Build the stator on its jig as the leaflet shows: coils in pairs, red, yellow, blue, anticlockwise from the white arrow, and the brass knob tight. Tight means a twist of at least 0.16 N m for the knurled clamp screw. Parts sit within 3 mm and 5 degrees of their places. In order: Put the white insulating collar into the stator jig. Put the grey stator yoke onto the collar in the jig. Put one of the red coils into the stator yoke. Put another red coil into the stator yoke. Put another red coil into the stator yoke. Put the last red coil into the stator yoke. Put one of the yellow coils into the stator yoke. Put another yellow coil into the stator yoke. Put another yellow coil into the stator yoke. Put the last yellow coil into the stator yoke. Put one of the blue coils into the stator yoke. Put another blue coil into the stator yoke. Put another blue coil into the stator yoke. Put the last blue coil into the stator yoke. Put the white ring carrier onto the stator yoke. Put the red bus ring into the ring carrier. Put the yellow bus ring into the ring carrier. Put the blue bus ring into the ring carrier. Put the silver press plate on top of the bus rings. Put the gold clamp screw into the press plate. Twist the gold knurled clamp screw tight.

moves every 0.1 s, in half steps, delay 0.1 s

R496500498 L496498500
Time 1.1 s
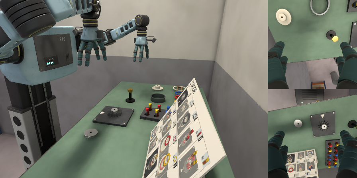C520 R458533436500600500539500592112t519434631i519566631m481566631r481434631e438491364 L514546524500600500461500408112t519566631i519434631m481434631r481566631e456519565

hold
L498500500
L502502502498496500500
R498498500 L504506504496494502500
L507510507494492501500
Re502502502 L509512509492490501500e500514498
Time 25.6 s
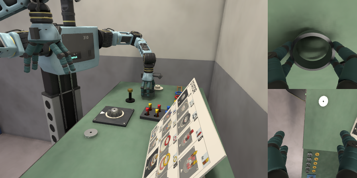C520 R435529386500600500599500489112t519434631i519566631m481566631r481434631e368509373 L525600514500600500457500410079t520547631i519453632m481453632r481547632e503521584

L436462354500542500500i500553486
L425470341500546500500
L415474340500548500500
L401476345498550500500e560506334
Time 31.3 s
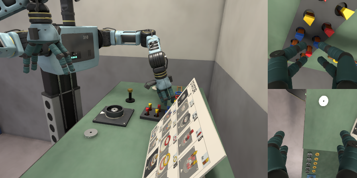C520 R435530385500600500599500489112t519434631i519566631m481566631r481434631e368509373 L547587449531595504486500599024t519520631i519480630m481480630r481520631e523516521

L576512500497568484500
L550518500497544490500
L526516500497524494500
L512508501498512496500
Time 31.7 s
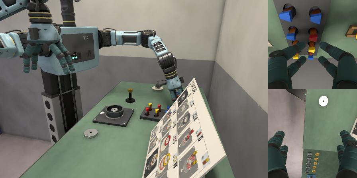C520 R435530385500600500599500489112t519434631i519566631m481566631r481434631e368509373 L561588449538592489527500596028t519522631i519478631m481479631r481522631e524517527

hold
hold
hold
hold
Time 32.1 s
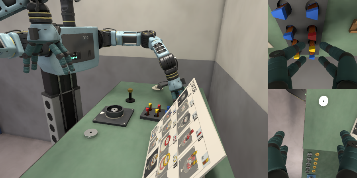C520 R435530385500600500599500489112t519434631i519566631m481566631r481434631e368509373 L563589448539591487532500595028t519522631i519478631m481479631r481522631e524518527

L498512502
L498524502
L498532502
L498532502t500495500i500505500m500505500r500495500
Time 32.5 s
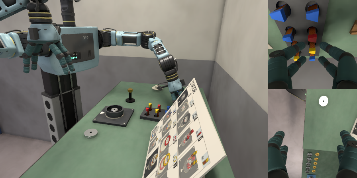C520 R435530385500600500599500489112t519434631i519566631m481566631r481434631e368509373 L563591448539591487532500595028t519522631i519478631m481479631r481522631e524518527

L498526502500502500500
Lt500495500m500505500r500495500
Lt500495500i500505500m500505500r500495500
Lt500499500i500501500m500502500r500498500
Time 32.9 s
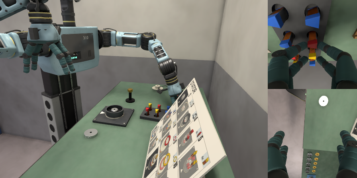C520 R435530385500600500599500489112t519434631i519566631m481566631r481434631e368509373 L563595448538591487533500594019t519517631i519482631m481483631r481518631e524521526

Lt500495498i500508497m500508497r500492497
Lt500489495i500517493m500516493r500484493
Lt500485493i500524489m500522489r500478489
hold
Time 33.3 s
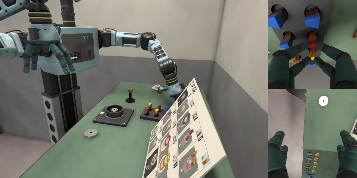C520 R435530385500600500599500489112t519434631i519566631m481566631r481434631e368509373 L563595448538591487533500594015t519515630i519484630m481490629r481511629e524521526

L498496502t500485494i500523489m500513493r500487493
L498484504
L498466504e502478500
L498440504
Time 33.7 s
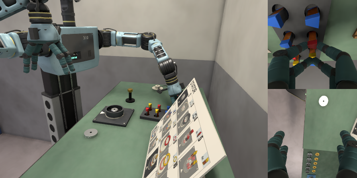C520 R435530385500600500599500489112t519434631i519566631m481566631r481434631e368509373 L563594448538591487533500594013t519514630i519485630m481495627r481506627e524521526

L492420503500496500500
L472416504500484500500
L441428505500468500500
L399450507500446500500
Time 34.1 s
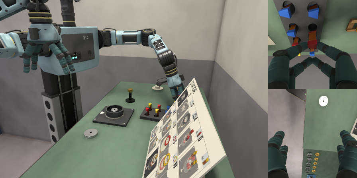C520 R435530385500600500599500489112t519434631i519566631m481566631r481434631e368509373 L561583449539591488529500596013t519514630i519485630m481495627r481506627e524515528

L365468511500428500500
L338482512500414500500e491488443
L326490513500408500500e486494427
L318496515502404500500e481500416
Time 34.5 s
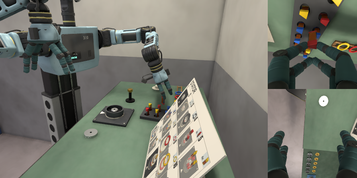C520 R435530385500600500599500489112t519434631i519566631m481566631r481434631e368509373 L540578450541591503492501600013t519514630i519485630m481495627r481506627e523511525

L316498515502402500500e477508414
L314498514502402500500e470508407
L312496514502402500500e465498411
L312496514502402502500e457486410
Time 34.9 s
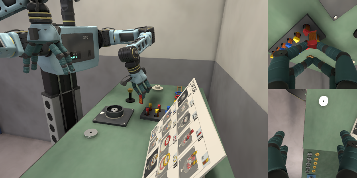C520 R435530385500600500599500489112t519434631i519566631m481566631r481434631e368509373 L512578452534591522443501582013t519514630i519485630m481495627r481506627e520511512

L314498514502404502500e453484414
L330502512502412500500
L352508512502424500500
L389514509500442502500
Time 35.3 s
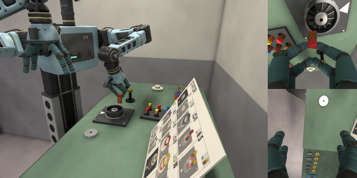C520 R435530385500600500599500489112t519434631i519566631m481566631r481434631e368509373 L483577454519591536411501545013t519514630i519485630m481495627r481506627e513509499

L425520508500460502500
L459516505
L480510504
hold
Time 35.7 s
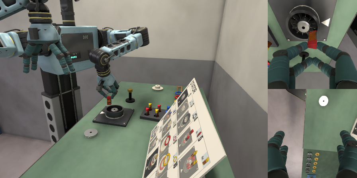C520 R435530385500600500599500489112t519434631i519566631m481566631r481434631e368509373 L471580455511591539403501525013t519514630i519485630m481495627r481506627e510512493

hold
hold
hold
L500502504
L502506504500502500500
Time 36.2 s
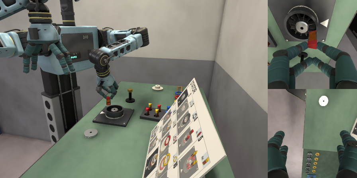C520 R435530385500600500599500489112t519434631i519566631m481566631r481434631e368509373 L471580455510591539403500524013t519514630i519485630m481495627r481506627e510513493

L502514504
L502522504t500487495i500524489
L500530502
L498536502
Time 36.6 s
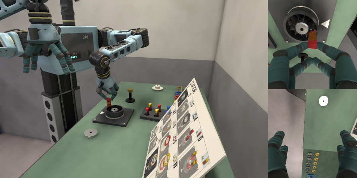C520 R435530385500600500599500489112t519434631i519566631m481566631r481434631e368509373 L471583455510591540403500525013t519514630i519485630m481495627r481506627e510514493

L498540502
L500542504
L500538504
L500534502
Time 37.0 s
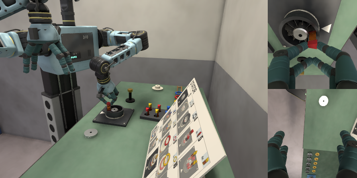C520 R435530385500600500599500489112t519434631i519566631m481566631r481434631e368509373 L471589455510591540403500525013t519515630i519485630m481495627r481506627e509517492

hold
hold
hold
L500500504
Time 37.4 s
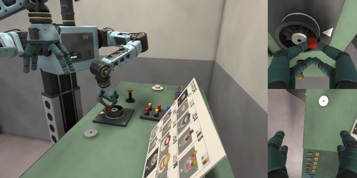C520 R435530385500600500599500489112t519434631i519566631m481566631r481434631e368509373 L471593455510591540403500525013t519515630i519485630m481495627r481506627e509519492

L500500504
hold
Lt500489496i500518492m500510495r500490495
Lt500496499i500506498m500503499r500497499
L500498502t500501500i500499500m500499500r500501500
Lt500503500i500497500m500497500r500503500
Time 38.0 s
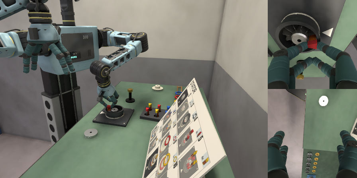C520 R435530385500600500599500489112t519434631i519566631m481566631r481434631e368509373 L471593455510591540403500525014t519515630i519484631m481494627r481506627e509519492

Lt500505500i500496500m500496500r500504500
hold
Lt500502500i500498500m500494501r500505501
Lt500501500m500492502r500507502
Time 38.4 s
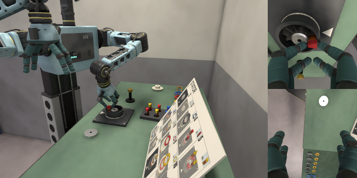C520 R435530385500600500599500489112t519434631i519566631m481566631r481434631e368509373 L471593455510591540403500525023t519519630i519480631m481491628r481510627e509519492

Li500499500m500491503r500508503
L500496504t500501500m500493502r500507502
L500484504t500501501m500495502r500505502
L504470502500496500500t500502501i500498500m500496501r500505501e506480504
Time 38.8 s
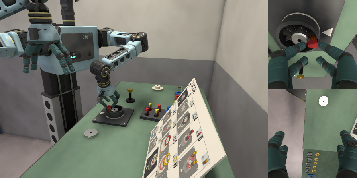C520 R435530385500600500599500489112t519434631i519566631m481566631r481434631e368509373 L471593455510591540403500525024t519520630i519479631m481482630r481518630e509519492

L522458502500478500500m500497501e513474517
L544454500500456500500i500499500
L576464498500428500500
L601478496500404500500m500499500
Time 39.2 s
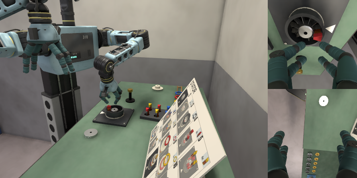C520 R435530385500600500599500489112t519434631i519566631m481566631r481434631e368509373 L475587455505591540401500512028t519522631i519478631m481479631r481522631e511516494

L617492492500388500500
L625498491500380500500
L629502489500378500500e531510565
L629504489500378500500e525506558
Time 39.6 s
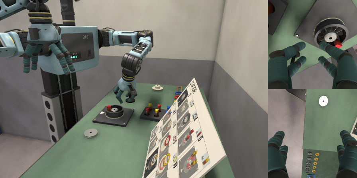C520 R435530385500600500599500489112t519434631i519566631m481566631r481434631e368509373 L493585453481591536412500453028t519522631i519478631m481478631r481522631e517517505

L621508488500388498500e518508548
L607512491500402498500
L579518493500428498500
L552522496498452498500
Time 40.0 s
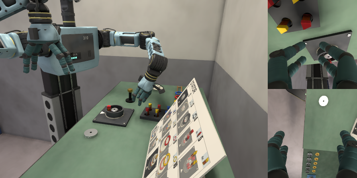C520 R435530385500600500599500489112t519434631i519566631m481566631r481434631e368510373 L511586450464591519453500411028t519522631i519478631m481478631r481522631e521518513

hold
L512510501
L504504502500496500500
hold
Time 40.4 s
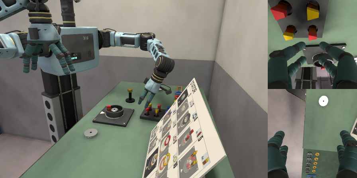C520 R435530385500600500599500489112t519434631i519566631m481566631r481434631e368510373 L516589450461591513468500405028t519522631i519478631m481478631r481522631e521520515

hold
hold
L498510502
L498520502
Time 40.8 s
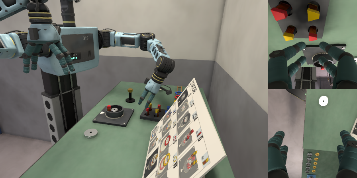C520 R435530385500600500599500489112t519434631i519566631m481566631r481434631e368510373 L516589450461591513468500405028t519522631i519478631m481478631r481522631e521520515

L498530502
L498532500t500494500i500505500m500505500r500496500
L498526502
L500516502t500494500i500505500m500505500r500496500
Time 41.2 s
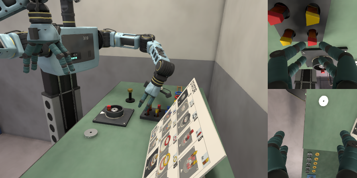C520 R435530385500600500599500489112t519434631i519566631m481566631r481434631e368510373 L516594449461591513468500405023t519519631i519480631m481480631r481521631e521522514

Lt500496500i500505500m500505500r500496500
Li500504500r500496500
Li500501500m500501500r500498500
Lt500493497i500509496m500508497r500493497
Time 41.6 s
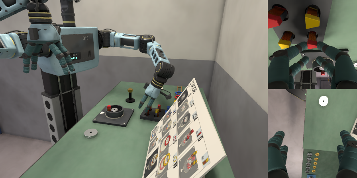C520 R435530385500600500599500489112t519434631i519566631m481566631r481434631e368510373 L516595449461591513468500405016t519516632i519483632m481485631r481516631e521523514

Lt500488495i500517493m500515493r500485494
Lt500487494i500519491m500517492r500484493
L500496502i500519492m500512495
L500484502t500489496i500518493m500507498r500494498
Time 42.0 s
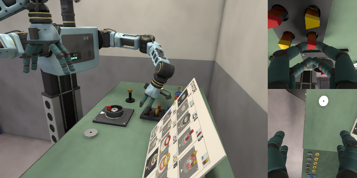C520 R435530385500600500599500489112t519434631i519566631m481566631r481434631e368510373 L516595449461591513468500405013t519514631i519484631m481495627r481507627e521523514

L498466502i500517493m500506498
L498438504498502498500
L496418504500506498500t500488495i500519492m500507496r500492496
L488416505500528500500t500485493i500524489m500512493r500488493
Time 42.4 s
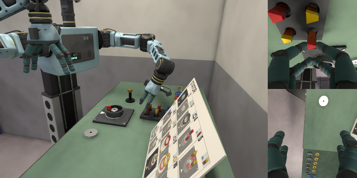C520 R435530385500600500599500489112t519434631i519566631m481566631r481434631e368510373 L516589449462591513468500405014t519514631i519484631m481495628r481507628e521522515

L477428508500556500500t500484493i500525488r500487493e492462473
Re502496500 L467452509500586500500m500512493
L461470509502606500500
L459484509502618500500
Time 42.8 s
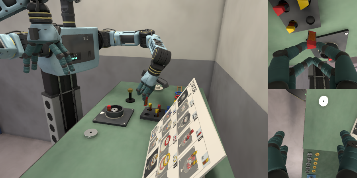C520 R435530385500600500599500489112t519434631i519566631m481566631r481434631e368510373 L513579450468592524440500420013t519513630i519484631m481495627r481506627e521516513

L457492508502624500500
L457496508500626500500
L457498506500626500500
L457498504502626500500e483484468
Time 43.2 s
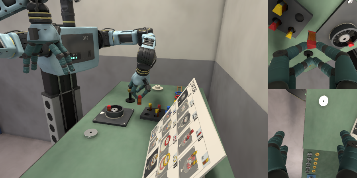C520 R435530385500600500599500489112t519434631i519566631m481566631r481434631e368509373 L506578451490592539403500475013t519513630i519484631m481495627r481506627e518513506

L460498501502628500500e484478475
L458498498502626500500e486476479
L458498496502626500500e489474487
L456498496500626500500
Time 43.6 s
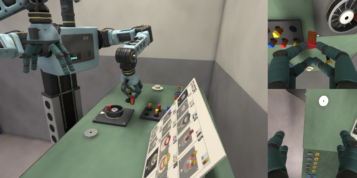C520 R435530385500600500599500489112t519434631i519566631m481566631r481434631e368509373 L501578451518591537410501543013t519513630i519484631m481495627r481506627e515510502

L456496494500626500500
L452496494500626502500
L453498492502626502500
L449498492502626500500e503478512
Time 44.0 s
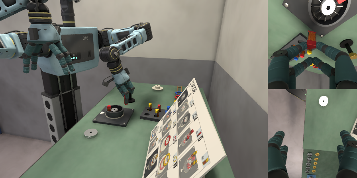C520 R435530385500600500599500489112t519434631i519566631m481566631r481434631e368509373 L495577450536591520450501587013t519513630i519484631m481495627r481506627e514507502

L447498491500626500500e504474518
L445498491500626500500
L445498491500626500500
L442498493500626502500
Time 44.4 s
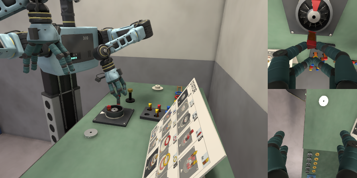C520 R435530385500600500599500489112t519434631i519566631m481566631r481434631e368509373 L486577447540591490525500597013t519513630i519484631m481495627r481506627e515503504

L440498493500626502500
L440502495500622500500e515494539
L444506497500612500500e513496535
L456514498500588500500e510500525
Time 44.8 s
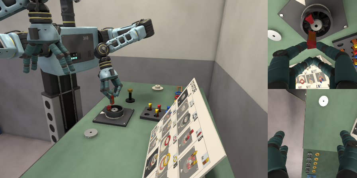C520 R435530385500600500599500489112t519434631i519566631m481566631r481434631e368509373 L476578445524591467581500559013t519513630i519484631m481495627r481506627e517502509

L470518499500560502500
L482516500500534502500
hold
hold
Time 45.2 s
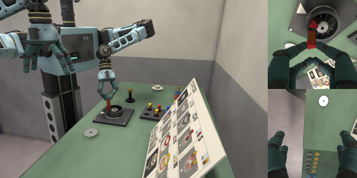C520 R435530385500600500599500489112t519434631i519566631m481566631r481434631e368509373 L471580444512591461596500529013t519513630i519484631m481495627r481506627e518502512

hold
Lt499485494i500526487
hold
L500500504498502500500
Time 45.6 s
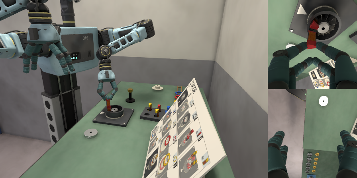C520 R435530385500600500599500489112t519434631i519566631m481566631r481434631e368509373 L471581444511592461596500528013t519513630i519484631m481495627r481506627e519503512

L502502502498506500500
L502506502498508500500
L502512502
L502520502500504500500
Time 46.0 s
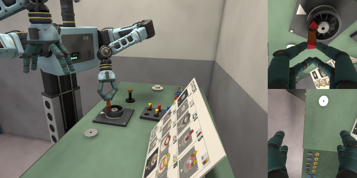C520 R435530385500600500599500489112t519434631i519566631m481566631r481434631e368509373 L471581444510591460597500525013t518513631i519484631m481495627r481506627e519503513

L500530502
L500536502
L500540502
L500542504
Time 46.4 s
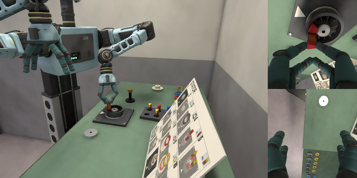C520 R435530385500600500599500489112t519434631i519566631m481566631r481434631e368509373 L471586444510591460597500524013t518513631i519484631m481495627r481506627e519506512

L500538504
L500532504
L500522502
hold
